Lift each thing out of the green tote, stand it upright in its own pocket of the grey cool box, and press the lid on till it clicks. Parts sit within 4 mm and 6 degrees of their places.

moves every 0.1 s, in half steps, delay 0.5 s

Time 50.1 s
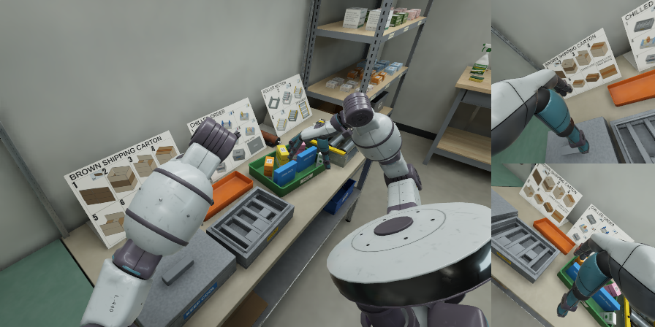C536 R563638452499600500413499548119t521487652i530630654m506630655e663665457 L462626395500600500588501452119t521514652i530370654m506370654e441629292

hold
R500496500 L500496500
R500486500e497490500 L502486499e500484497
R502474499e496480501 L502472499e505472496
R502462499e497468500 L502458499e506462498
R502452499e498456501 L502452499e508460501
R500442500501500502500e500446503 L500442500501500502500e508452501
R500446500e500450503 L500446500e507456502
R500458500e500458500 L500456500e507464502
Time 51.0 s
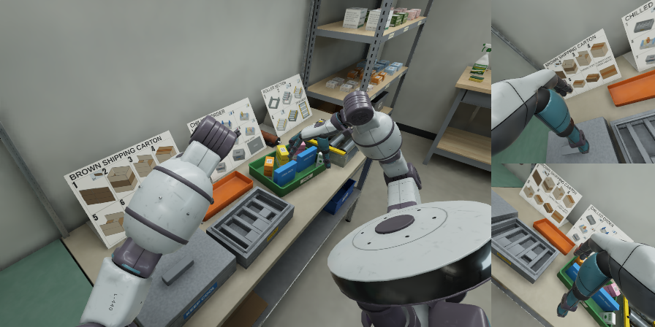C536 R563635452499600500413499548119t521487652i530630654m506630655e663664457 L462624395499600501588501452119t521514652i530370654m506370654e442627291

R500462500e502460499 L500460500e506464500
R500460500e502458499 L500460500e507462499
R500456500e500456500 L500458500e507460499
R500452500e500454500 L500454500e506458500
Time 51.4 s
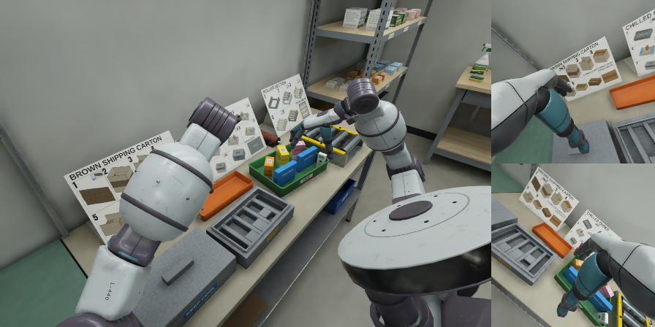C536 R563625452499600501413498548119t521487652i530630654m506630655e662655458 L462613395499600501588501452119t521514652i530370654m506370654e443618291

R500454500e500454500 L500456500e507458499
R500456500e502456499 L501456502e507458499
R500454500e502454499 L500454500e507458502
R500454500e502452499 L500452500e508458501
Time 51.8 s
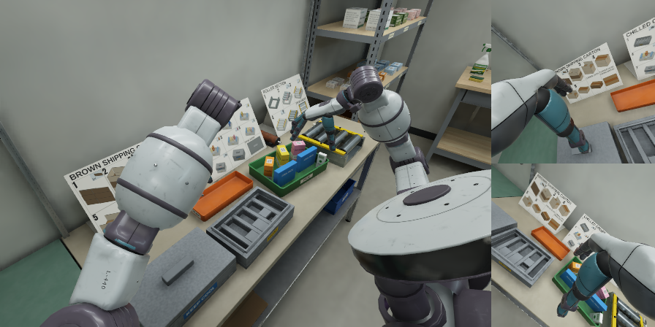C536 R563616452499600501412498548119t521487652i530630654m506630655e663646458 L462604394499600501588501452119t521514652i530370654m506370654e445610291

R500454500e500454500 L500456500e508460501
R500460500e500460500 L498460501e508466501
R500470500e499470498 L498474501e507474499
R498484501499500498500e499482496 L498486501e505480496
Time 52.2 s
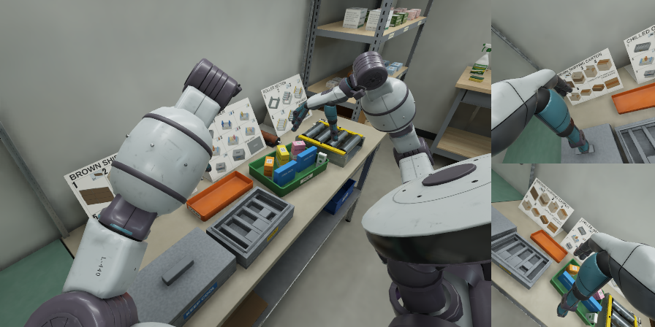C536 R563606452499600501413498548119t521487652i530630654m506630655e663636458 L463594395499600501588501452119t521514652i530370654m506370654e446601291

R497496503 L498498501499500498500
R498502501
hold
L500494500
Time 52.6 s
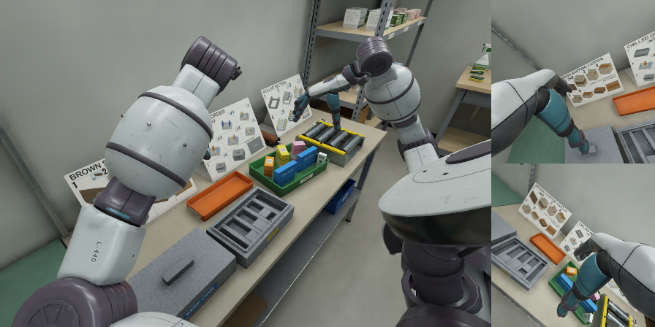C536 R563597452499600501413499548119t521487652i530630654m506630655e663626458 L462585395499600501588501452119t521514652i530370654m506370654e448593292

hold
hold
B499497499
B498492498
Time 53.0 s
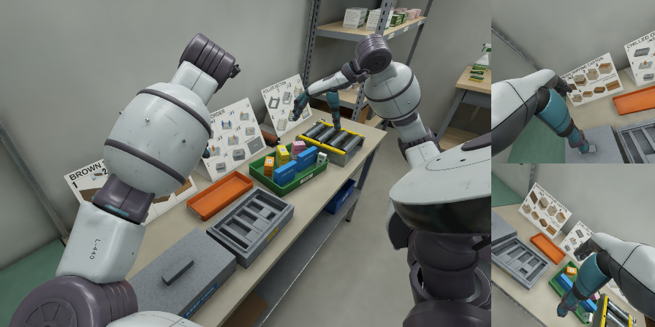C536 R563596452500600500413500548119t521487652i530630654m506630655e663624457 L462585395500600500588500452119t521514652i530370654m506370654e448591291

B497487496
B495483495
B494479493
B493474492
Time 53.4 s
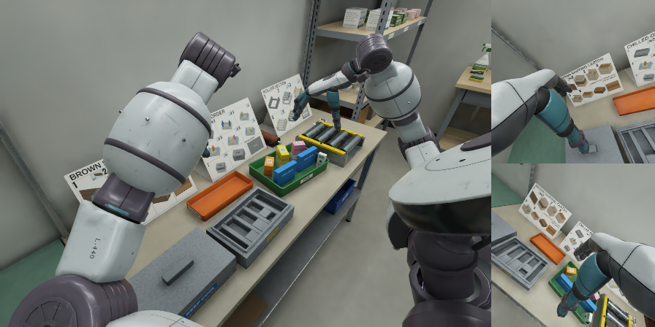C536 R563596452499600500413499548119t521487652i530630654m506630655e663624457 L462585395500600500588500452119t521514652i530370654m506370654e448591291

B492471491
B491468491
B490466490
B490464489
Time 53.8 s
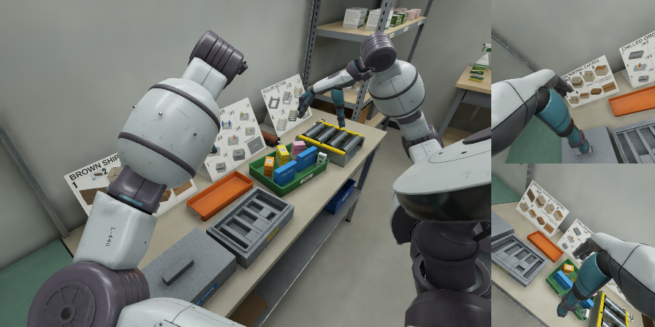C536 R569596457500600500413499549119t521487652i530630654m506630655e668624460 L467585401500600500587500451119t521514652i530370654m506370654e452591296

B490463488
B490462488
B489462489
B489462489
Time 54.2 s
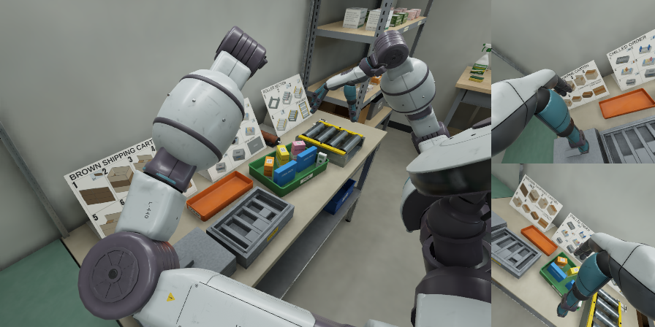C536 R583596467499600500414499552119t521487652i530630654m506630655e681624467 L480585414500600500586500449119t521514652i530370654m506370654e461591309

B490463489
B491465489
B491468490
B492471491
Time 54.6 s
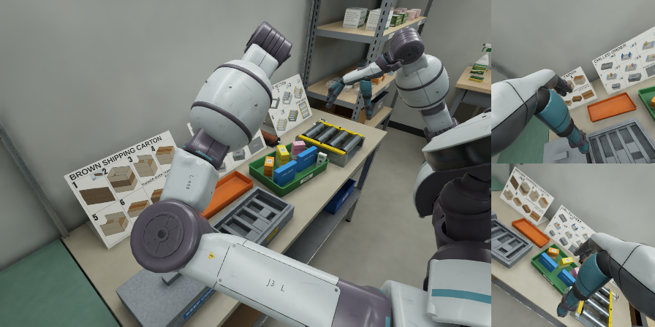C536 R600596480499600500416499555119t521487652i530630654m506630655e698624476 L496585430500600500584500446119t521514652i530370654m506370654e473591325

B493475493
B494478494
B495482495
B496487496
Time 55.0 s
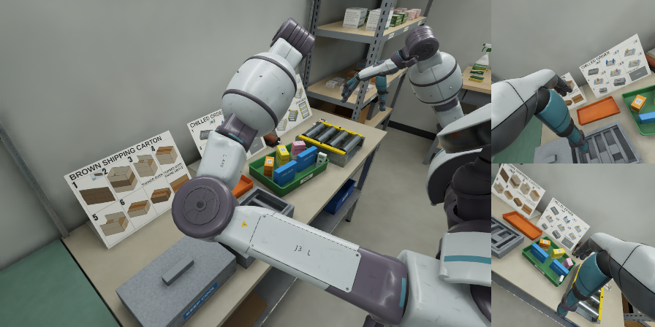C536 R618596492499600500418499557119t521487652i530630654m506630655e715624484 L512584445500600500582500443119t521514652i530370654m506370654e485591341

B498492497
hold
hold
hold
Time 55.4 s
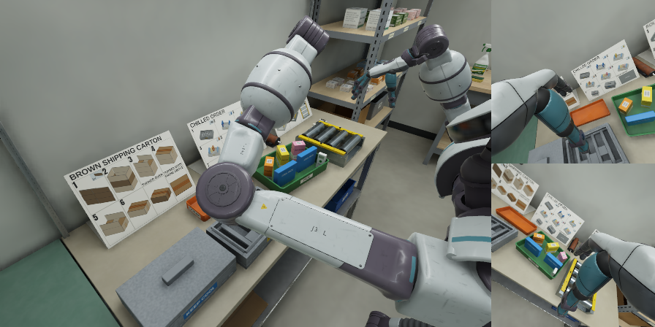C536 R630596499499600500419499559119t521487652i530630654m506630655e728624490 L522585454500600500581500441119t521514652i530370654m506370654e495591352

hold
hold
hold
hold
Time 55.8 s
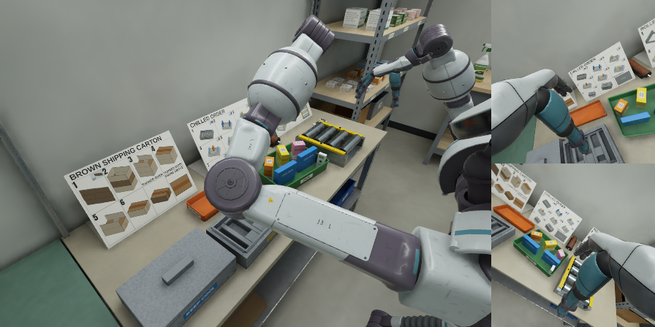C536 R633596501499600500420499560119t521487652i530630654m506630655e732624492 L526584457500600500581501441119t521514652i530370654m506370654e498591356

R497500500
R494500500
R493502501
R491502502e495502504
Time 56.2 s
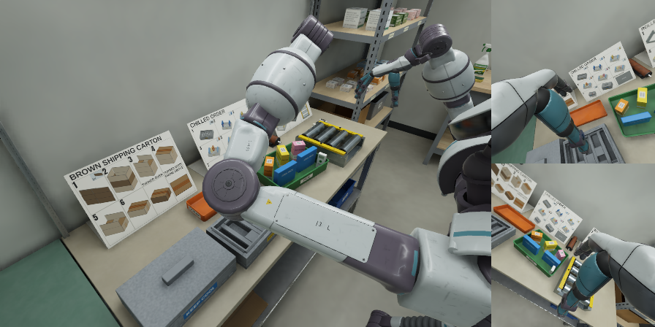C536 R633596501499600500420499560119t521487652i530630654m506630655e732624492 L525585457500600500581500441119t521514652i530370654m506370654e498591356

R489504502498500501500e491504505
R486504502e491502505
R483504502498500501500e491498505
R481504503e490498506
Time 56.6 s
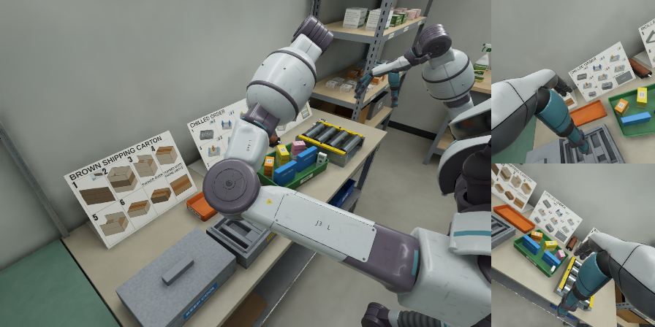C536 R632596501499600500420499560119t521487652i530630654m506630655e732624492 L525585457500600500581500441119t521514652i530370654m506370654e498591356

R477506504498500501500e488498508
R474508504e488496508
R474508504e488498508
R471508503500500503500e490498506
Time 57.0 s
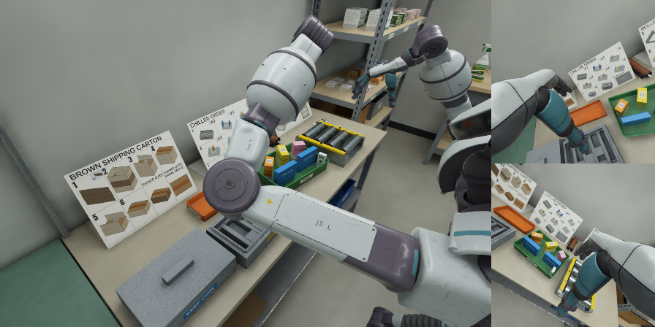C536 R630597501499600499420500560119t521487652i530630654m506630655e731624493 L525585457500600500581500441119t521514652i530370654m506370654e498591356

R469510503e488498508
R469510503498500501500e487498509
R467510505497500503500e484498509
R464512504e484496509
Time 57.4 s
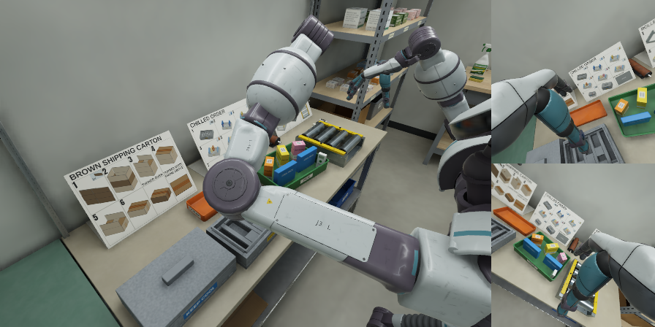C536 R625598502499600498420500560119t521487652i530630654m506630655e729622494 L525584457500600500581500441119t521514652i530370654m506370654e498591356

R464514504e482498510
R463514503e482496510
R463514503498502501500e482494510
R463514503
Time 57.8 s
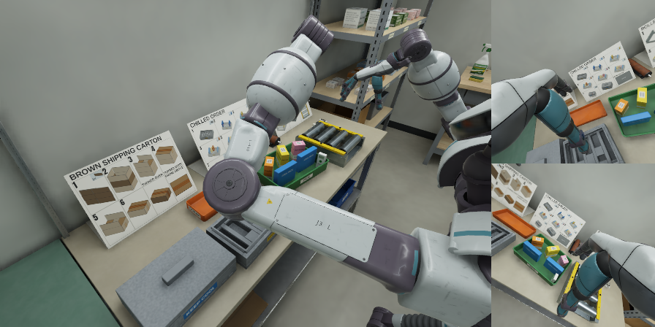C536 R618600502498600497420500560119t521487652i530630654m506630655e727621496 L525584457500600500581500441119t521514652i530370654m506370654e498591356

R463516503
R463516506e487492509
R463518506500502503500e490486506
R466518506e491482505
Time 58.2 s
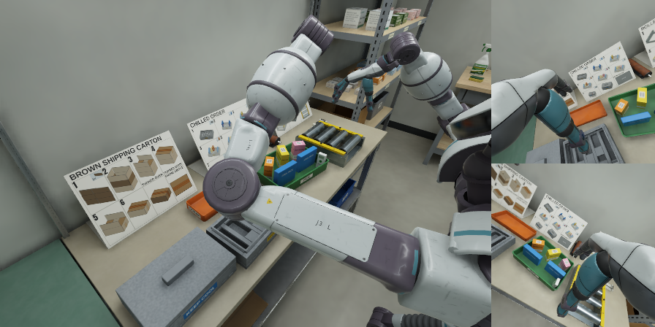C536 R610603503497600496420500560119t521487652i530630654m506630655e723619498 L525584457500600500581500441119t521514652i530370654m506370654e498591356

R466518506501502502500e494482505
R467520505500502500500e490480506
R468520506500504500500e497480505
R470522508e498480504
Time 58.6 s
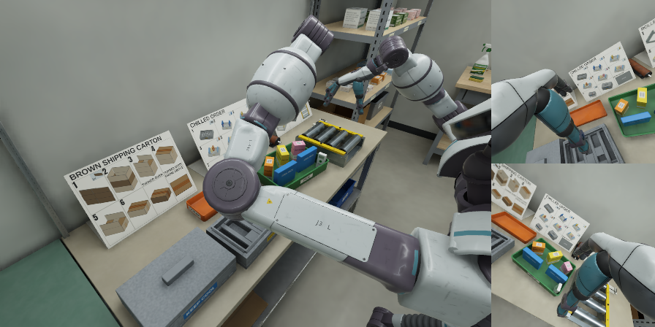C536 R602606504497600496420500560119t521487652i530630654m506630655e719617500 L525585457500600500581500441119t521514652i530370654m506370654e498591356

R471522509501504502500e493480504
R474522509e497480503
R477522510501504502500e494480502
R478522508e498480501
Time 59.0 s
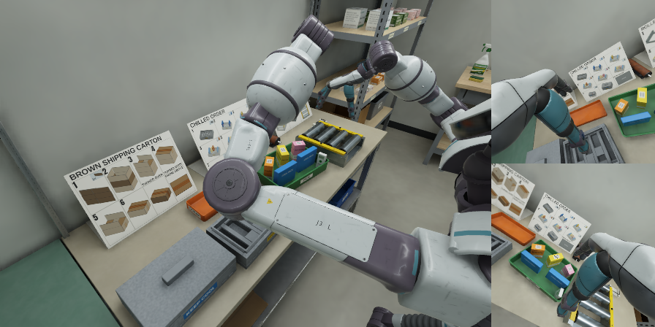C536 R595610505497600495421501562119t521487652i530630654m506630655e717614502 L525584457500600500581500441119t521514652i530370654m506370654e498590356

R479522510503504500500e497482503
R482522513e498480501
R485524513500504500500e498486501
R488522513500504500500e500482500
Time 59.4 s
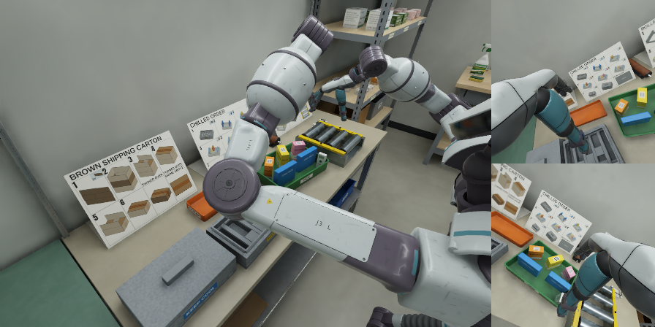C536 R589615507497600496423501564119t521487652i530630654m506630655e715610503 L525585457500600500581500441119t521514652i530370654m506370654e498591356

R489524512503504500500e500484500
R490522513503504500500e500486500
R492522512502504499500e503486500
R493520514502504499500e500482500
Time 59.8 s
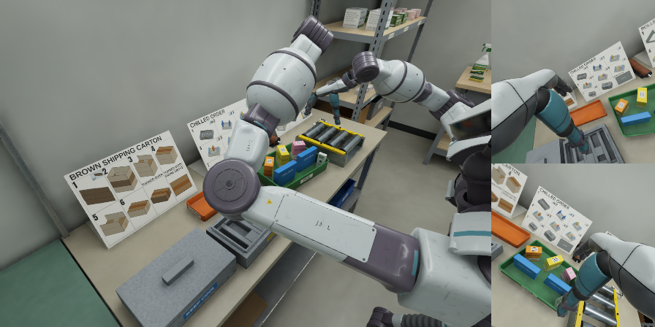C536 R585620509498600497425500566119t521487652i530630654m506630655e714607504 L525585457500600500581500441119t521514652i530370654m506370654e498591356

R493520514503504500500e504482499
R495522512501504502500e502490499
R498518513501504502500e502490499
R498518513e502490499
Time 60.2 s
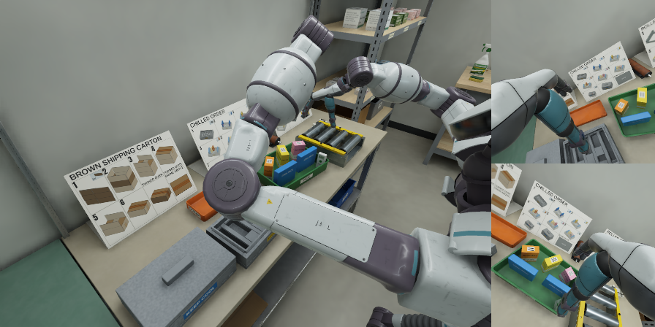C536 R582625512499600498427500568119t521487652i530630654m506630655e713604504 L525585457500600500581500441119t521514652i530370654m506370654e498591356

R499514511502504499500e500490500
R499514511e503492500
R501516510e502494499
R501514510501502502500e506494498
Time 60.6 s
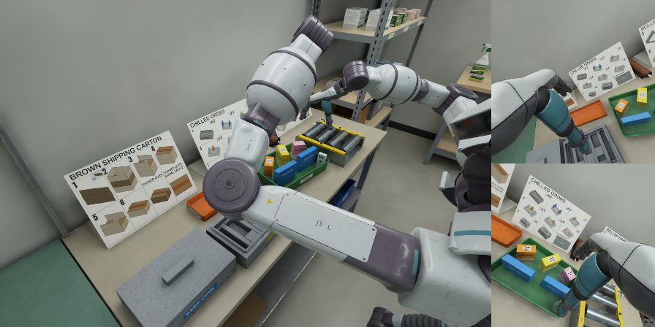C536 R581629515499600499429500570119t521487652i530630654m506630655e714600504 L525585457500600500581500441119t521514652i530370654m506370654e498590356

R501510507e506492498
R502510506502502499500e500496500
R502508506502502499500e500496500
R500506506500502500500
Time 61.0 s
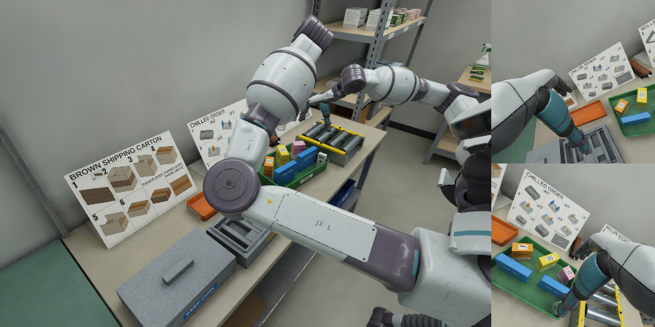C536 R581633518499600499430500572119t521487652i530630654m506630655e714598504 L525585457500600500581500441119t521514652i530370654m506370654e498591356

R500504503
R501504502
hold
hold
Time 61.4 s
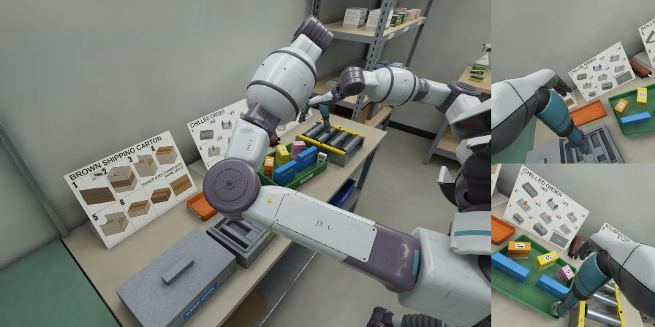C536 R581635519500600500431500573119t521487652i530630654m506630655e714597503 L525585457500600500581500441119t521514652i530370654m506370654e498591356

hold
R498508501t500502501i500498501m500497500 L479510476e483490459
R496514501t500506501i500496501m500498500 L460520450t500494501i500504501m500502500e469470411
R494516500t500501500i500499500m500499500 L439528426t500499500i500501500m500501500e462460372
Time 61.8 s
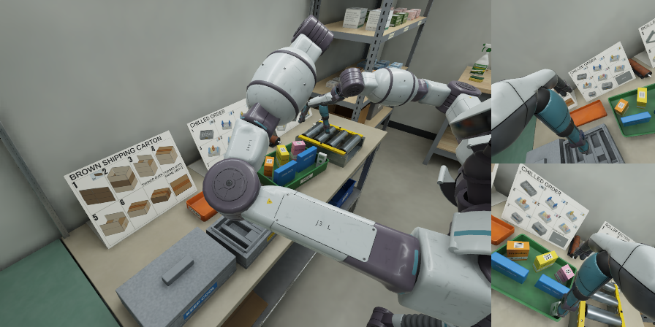C536 R581636520499600500432499573119t521487652i530630654m506630655e715597503 L525585457500600500581500441119t521514652i530370654m506370654e498591356

R495514497t500501500i500498500m500497500 L433530415502502499500t500497501i500503501m500505500e468454359
R497518500t500503500i500496500m500495500 L430536410t500496500i500505500m500505500e476462352
R497516503500502500500t500506501i500494500m500495500 L432534411t500493501i500506501m500505500e482492365
R497522503t500507500i500495500m500495500 L431534414i500504500m500505500e486522383
R497526503t500506500i500495500m500495500 L431538417499502498500t500495500i500504500m500505500e490538390
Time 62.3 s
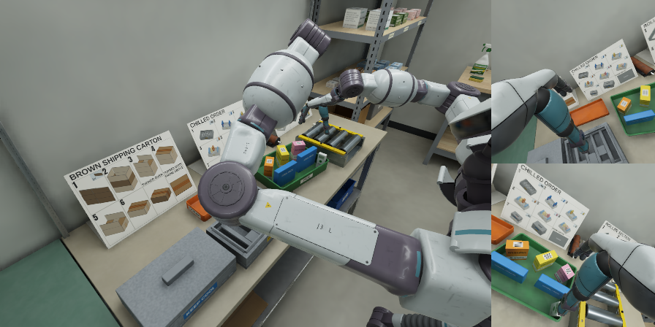C536 R581638521499600500432500573118t521489653i530627654m506628654e714598503 L521587453499600500580501441119t522512652i530372654m506370654e495588347

R494526502t500505500i500494500m500495500 L431536417m500505500e497534395
R494524502t500506500i500494500m500494500 L431534414t500496500i500503500m500505500e502534395
R496528501t500506500i500494500m500495500 L433534413t500496500i500503500m500505500e508532396
R497528503t500506500i500494500m500494500 L433536413500502500500t500496500i500503500m500505500e514532396
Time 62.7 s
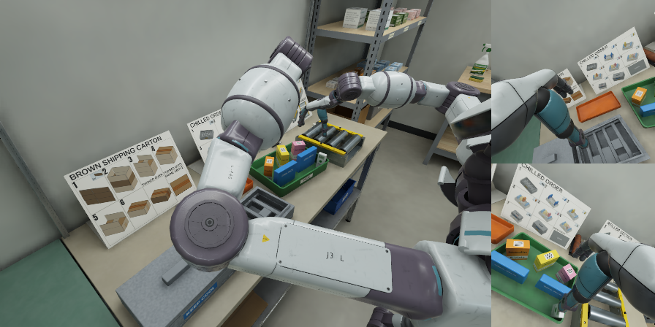C536 R580641520499600500432499573109t522493653i530622655m506624654e714597503 L507594434499600501580501440109t522506653i530378655m506376654e489581318

R495526504502502499500t500506500i500494500m500495500 L433534415t500496500i500503500m500505500e518532398
R494526502t500505500i500494500m500494500e497498503 L433536415t500496500i500504500m500505500e523526404
R496526501t500505500i500494500m500495500 L431534417t500496500m500505500e527522406
R497522503t500506500i500494500m500494500 L433534415500502500500t500496500i500504500m500505500e531522407
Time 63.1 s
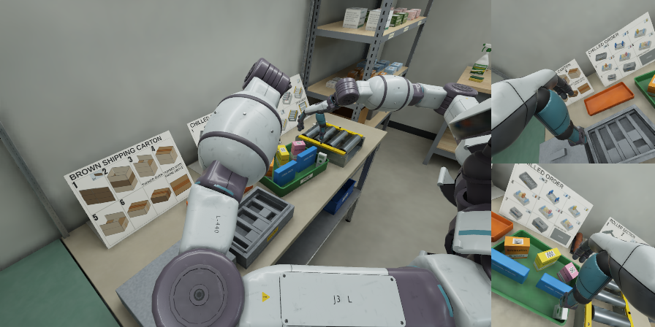C536 R579646521499600500432500574094t522501653i530615654m506617654e713599504 L493601416499600500579501439098t522501653i530383655m506382654e488589295

R497526503i500495500m500492500 L433536415t499496500i500506500m500505500e534522410
R494524502t500505500i500495500m500494500 L433534415t499495500i500504500m500505500e536516416
R496524501t500504500i500495500m500495500 L431536414t500496500i500506500m500505500
R496522501t500504500i500495500m500495500 L431536414500500500500t500495500m500505500
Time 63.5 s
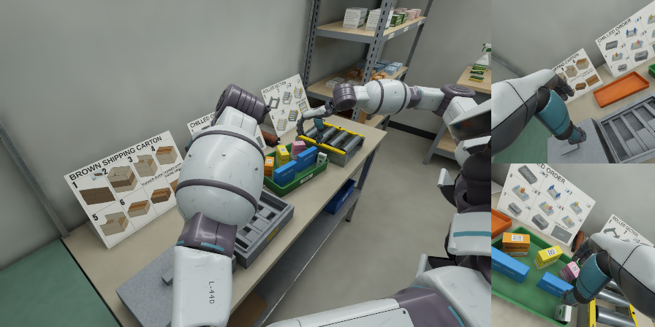C536 R578652521500600500433500574080t522508653i530607654m506610654e712600504 L478609398499600500579501438088t522496653i530387655m506388654e492595273

R498516501t500504500i500495500m500495500 L433536415500502500500i500507500m500505500
R497512500t500504500i500495500m500495500 L433534415t500495500m500505500
R497510500t500504500m500495500 L433536415i500504500m500505500
R498510501t500504500i500497500m500495500 L433536415500500500500t500495500i500505500m500505500
